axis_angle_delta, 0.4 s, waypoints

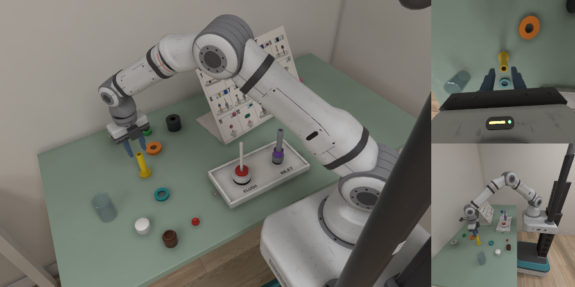R 566 404 923, -1 0 -100, 22 -98 0, 35. Base. Camera -195 442 1627, 66 -27 -70, -43 -90 -7

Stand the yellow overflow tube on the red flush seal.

position: 0.1 -0.3 -5.6; rotation: 0.11 -0.98 -0.14 0.5
base: 0.0 0.0 0.0
